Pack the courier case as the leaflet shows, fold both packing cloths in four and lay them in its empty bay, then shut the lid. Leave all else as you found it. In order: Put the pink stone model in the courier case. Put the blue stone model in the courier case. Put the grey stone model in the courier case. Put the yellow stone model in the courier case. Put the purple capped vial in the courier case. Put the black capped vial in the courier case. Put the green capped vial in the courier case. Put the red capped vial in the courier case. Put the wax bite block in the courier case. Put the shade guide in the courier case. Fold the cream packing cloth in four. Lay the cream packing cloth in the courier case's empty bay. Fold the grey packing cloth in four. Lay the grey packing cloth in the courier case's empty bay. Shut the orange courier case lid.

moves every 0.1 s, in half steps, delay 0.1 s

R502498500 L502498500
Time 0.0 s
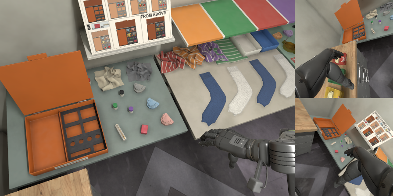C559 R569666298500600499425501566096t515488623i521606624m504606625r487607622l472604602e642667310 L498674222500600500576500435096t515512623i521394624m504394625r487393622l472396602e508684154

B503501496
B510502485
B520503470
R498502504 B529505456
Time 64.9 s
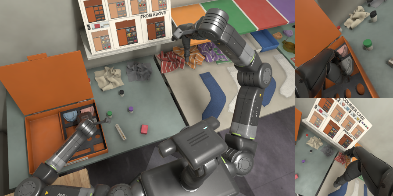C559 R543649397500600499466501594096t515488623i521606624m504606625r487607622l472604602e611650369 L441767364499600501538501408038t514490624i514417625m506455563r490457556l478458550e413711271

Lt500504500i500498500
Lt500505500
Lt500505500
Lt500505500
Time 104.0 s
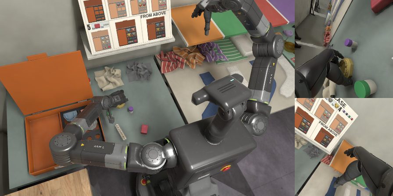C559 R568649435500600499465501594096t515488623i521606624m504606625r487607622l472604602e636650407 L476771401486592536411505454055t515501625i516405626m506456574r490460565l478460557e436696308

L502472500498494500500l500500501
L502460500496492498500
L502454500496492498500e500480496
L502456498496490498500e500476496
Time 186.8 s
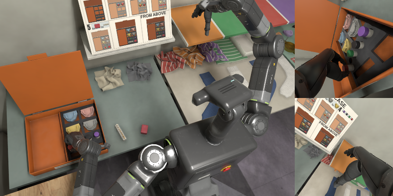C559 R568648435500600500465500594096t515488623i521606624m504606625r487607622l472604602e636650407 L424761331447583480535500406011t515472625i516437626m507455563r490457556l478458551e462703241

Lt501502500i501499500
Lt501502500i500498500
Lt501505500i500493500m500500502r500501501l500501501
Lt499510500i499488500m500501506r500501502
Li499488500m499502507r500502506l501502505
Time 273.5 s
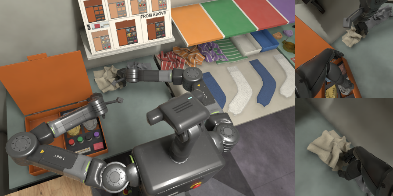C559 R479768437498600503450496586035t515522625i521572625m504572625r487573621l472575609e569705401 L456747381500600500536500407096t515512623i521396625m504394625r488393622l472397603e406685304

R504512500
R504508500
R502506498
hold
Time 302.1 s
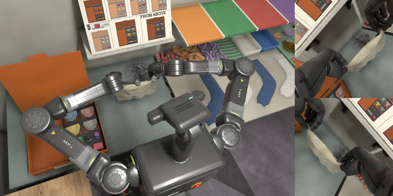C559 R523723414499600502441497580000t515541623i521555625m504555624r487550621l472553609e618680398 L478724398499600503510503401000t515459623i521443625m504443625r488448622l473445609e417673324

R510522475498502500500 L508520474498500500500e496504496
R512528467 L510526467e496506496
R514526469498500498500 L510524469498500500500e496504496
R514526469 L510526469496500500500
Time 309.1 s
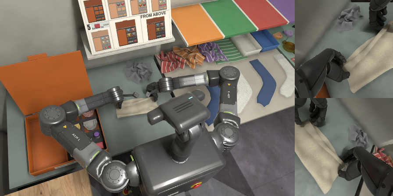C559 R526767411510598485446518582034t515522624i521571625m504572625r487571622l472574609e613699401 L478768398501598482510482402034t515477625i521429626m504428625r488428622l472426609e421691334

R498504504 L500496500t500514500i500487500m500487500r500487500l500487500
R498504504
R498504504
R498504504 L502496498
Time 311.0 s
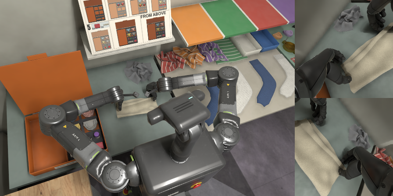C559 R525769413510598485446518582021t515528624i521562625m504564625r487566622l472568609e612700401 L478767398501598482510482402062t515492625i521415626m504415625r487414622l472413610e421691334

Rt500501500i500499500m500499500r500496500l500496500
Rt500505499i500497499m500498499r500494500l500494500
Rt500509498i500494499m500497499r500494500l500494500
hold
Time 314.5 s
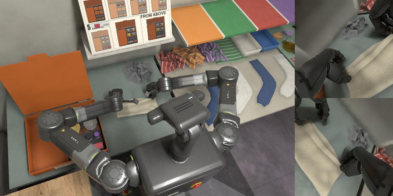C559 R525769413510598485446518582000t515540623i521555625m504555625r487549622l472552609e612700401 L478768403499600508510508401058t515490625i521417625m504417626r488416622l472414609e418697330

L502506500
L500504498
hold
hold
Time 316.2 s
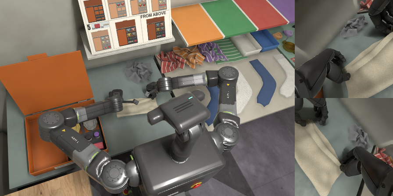C559 R525769413510598485446518582000t515540623i521555625m504555625r487549622l472552609e612700401 L478770403499600508510508401043t515482624i521424625m504424625r488424622l472422610e418698331

Lt500496500i500504500m500504500r500505500l500502500
Lt500495500i500505500m500505500l500503500
Li500505500m500505500r500505500
Lt500496500i500505500m500505500r500504500l500503500
Lt500499500i500501500m500501500l500504500
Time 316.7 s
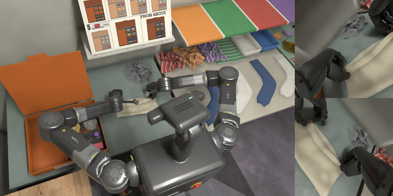C559 R525769413510598485446518582000t515540623i521555625m504555625r487549622l472552609e612700401 L478770403499600508510508401035t515478624i521428625m504429625r488429622l472424610e418698331

Lt500496499i500502499m500502499r500506500l500509500
Lt500498500i500501500m500501500r500501500l500501500
Lt500498500i500502500r500504500l500504499
Lt500495499i500504500m500502500r500503500l500504499
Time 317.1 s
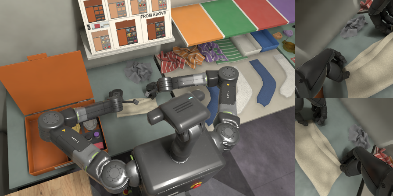C559 R525769413510598485446518582000t515540623i521555625m504555625r487549622l472552609e612700401 L478770403499600508510508401029t515475624i521431625m504431625r488434622l472431610e418698331

Lt500501500i500499500m500501500r500499500l500500499
Lt499500500i500499500m500499500r500496500l500497500
Lm500499500
hold
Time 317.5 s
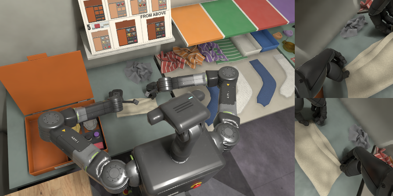C559 R525769413510598485446518582000t515540623i521555625m504555625r487549622l472552609e612700401 L478770403499600508510508401027t515474624i521432625m504432625r488433622l472431609e418698331

hold
Lt500497500i500503500m500504500r500505500l500504500
Lt500496500i500504500m500505500r500506500l500505500
Lt500496500i500504500m500505500r500506500l500505500
Lt500496500i500505500m500505500r500504500l501505500
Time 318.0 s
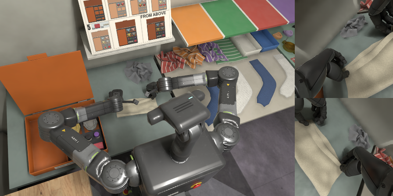C559 R525769413510598485446518582000t515540623i521555625m504555625r487549622l472552609e612700401 L478770403499600508510508401023t515472624i521434625m504434625r488435622l472432609e418698331

Lt500497500i500504500
Lt500499500i500501500m500501500
Lt500497499i500502499m500501499r500505500l500505500
Lt500498500i500501500m500501500r500500499l499500500
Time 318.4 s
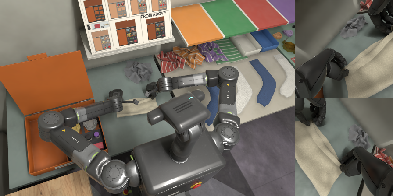C559 R525769413510598485446518582000t515540623i521555625m504555625r487549622l472552609e612700401 L478770403499600508510508401015t515469624i521438625m504439625r488438622l473437609e418698331

Lt500498500i500502500r500504500l500504500
Lt501495499i500503500m500502500r500503500l500503500
Lt500501500i500499500m500499500r500502500l500502500
Lt500501501i500499500m500499500r500497500l500496500
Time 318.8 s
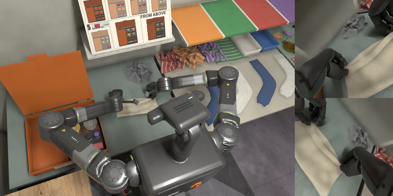C559 R525769413510598485446518582000t515540623i521555625m504555625r487549622l472552609e612700401 L478770403499600508510508401011t515466624i521440625m504440625r487442622l472440609e418698331

hold
Lr500496500
Lt500497500i500502500m500503500r500505500l500504500
Lt500494500i500504500m500505500
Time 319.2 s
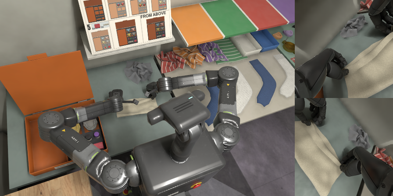C559 R525769413510598485446518582000t515540623i521555625m504555625r487549622l472552609e612700401 L478770403499600508510508401013t515467625i521439625m504439625r487439622l472437609e418698331

Lt500494500l500505500
Lt500495500i500504500m500505500r500506500l500505500
Lt500495500i500504500m500505500r500506500l500505500
Lt500495500i500504500m500505500r500506500l501505500
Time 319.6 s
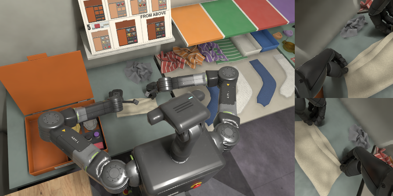C559 R525769413510598485446518582000t515540623i521555625m504555625r487549622l472552609e612700401 L478770403499600508510508401002t515461625i521443625m504444625r487446622l472442609e418698331

Lt500494500i500505500m500505500r500505499l501505500
Lt500495500i500505500m500505500l500505500
Lt500495500i500506500m500505500l500504500
Lt500495499i500507499r500501500
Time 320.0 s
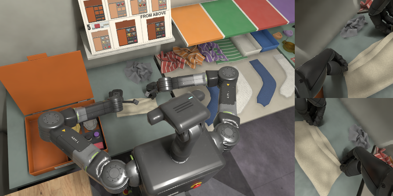C559 R525769413510598485446518582000t515540623i521555625m504555625r487549622l472552609e612700401 L478770403499600508510508401000t515458626i521447626m504450626r487452621l472449609e418698331

Lt500491497i499506498m500504499
L500498500t501490497i499506498r500499501l500499500
L500494502t500502500i500495501m500492501r499489502l497490502
L500492504498500500500t500522501i501478502m498472503r499475502l497474503
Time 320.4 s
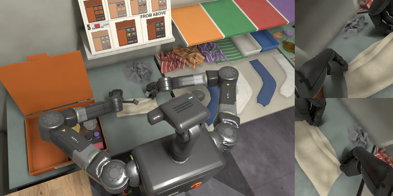C559 R525769413510598485446518582000t515540623i521555625m504555625r487549622l472552609e612700401 L478770403499600508510508401000t515457626i521448626m503452626r487453622l472451609e418698331

L498490506t501530500i500468500m500464500r498468500l499468501
L498492506496500500500t501529498m501473498r500472499l502474498
L495494508t500519498i499482497m502485497r502484498l503485497
L495496510496500500500i500493497r502492499l502492498
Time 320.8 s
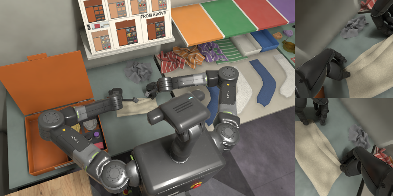C559 R525769413510598485446518582000t515540623i521555625m504555625r487549622l472552609e612700401 L477769405499600506510506401046t515483626i521422628m503420627r486422623l470420611e419697331

L495498510496500500500i500497499
L495498510496500500500
L497498508496500500500
L497498508
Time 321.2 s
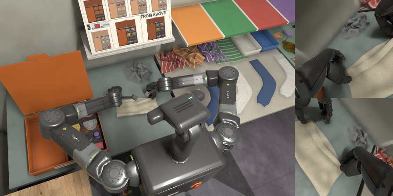C559 R525769413510598485446518582000t515540623i521555625m504555625r487549622l472552609e612700401 L476769407500600503510503401062t515492625i521415625m504414626r488414622l472412609e420696332

L498502504498500500500
L498504502
L500506498
L500506498
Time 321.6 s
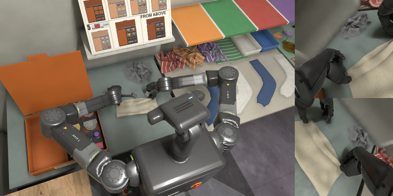C559 R525769413510598485446518582000t515540623i521555625m504555625r487549622l472552609e612700401 L475769408500600501510501400062t515492625i521414626m504414626r488414622l472412609e420696333

L500506498
L500506500
hold
hold
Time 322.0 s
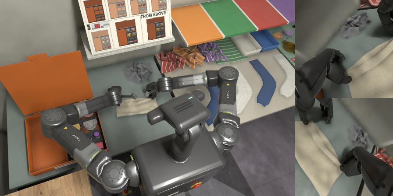C559 R525769413510598485446518582000t515540623i521555625m504555625r487549622l472552609e612700401 L475771408500600501510501400063t515493625i521414626m504414626r488414622l472412609e420697334

Lt500499500
hold
Lt501497500i500503500m500504500r500503500l500503500
Lt501491500i500505500m500505500r500505500l500505500
Lt500490500m500505500
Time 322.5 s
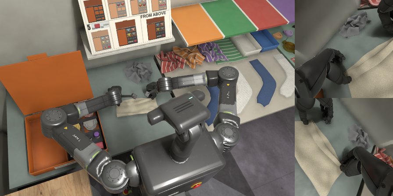C559 R526769413510598485446518582000t515540623i521555625m504555625r487549622l472552609e612700401 L476771408500600501510501400061t515492625i521416626m504416626r488415622l472414609e421697334

Lt500496500i500505500m500506500r500505500l500504500
Lt500496500i500505500r500505500l500504500
Lt500496500
hold
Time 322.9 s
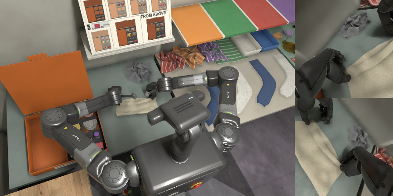C559 R526769413510598485446518582000t515540623i521555625m504555625r487549622l472552609e612700401 L476771408500600501510501400049t515487625i521422626m504423626r488422622l472420609e421697334

Lt501499500m500501500r500503500l500503500
Lt501494499i500504499m500503499r500507500l500507500
Lt501497500i500501500m500500499r500500499l501500500
Lt501496500i500502500m500501500r500502500l500502500
Lt500499500i500498500m500499500r500496500l500496500
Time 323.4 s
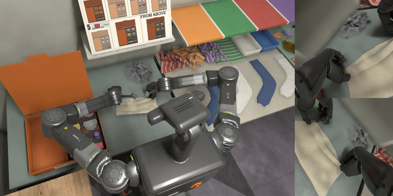C559 R525769413510598485446518582000t515540623i521555625m504555625r487549622l472552609e612700401 L476771408500600501510501400043t515484624i521426625m504425625r488427622l472425609e421697334

hold
Lt500498500m500499500r500497500
hold
Lt500496500i500503500m500503500r500504500l500503500
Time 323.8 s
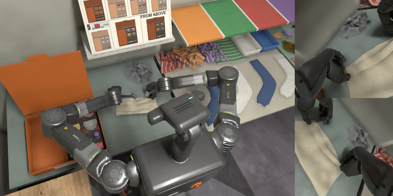C559 R525769413510598485446518582000t515540623i521555625m504555625r487549622l472552609e612700401 L476771408500600501510501400045t515484624i521424625m504424625r488423622l472421609e421697334

Lt500494500i500504500m500505500r500505500l500504500
Li500504500r500505500
Lt500495500i500504500m500505500r500505500l500504500
Lt500496500i500504500l501504500
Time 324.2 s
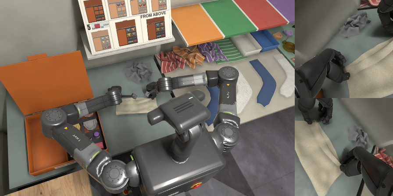C559 R526769413510598485446518582000t515540623i521555625m504555625r487549622l472552609e612700401 L476771408500600501510501400036t515480624i521428625m504428625r488428622l472425609e421697334

Lt500496500
Lt501497500i500501500r500504500l500506500
Lt501492499i500502500m500502500r500504500
Lt501499500i500499500m499500500r500501500l500502500
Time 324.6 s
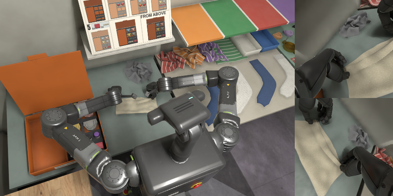C559 R526769413510598485446518582000t515540623i521555625m504555625r487549622l472552609e612700401 L476771408500600501510501400031t515477624i521431625m504431625r488433622l472431609e421697334

Lt501495499i500502500m500501500r500503500l500503500
Lt500501500i500500501m500499500r500497500l500497500
Li500501500
hold
Lt500501501
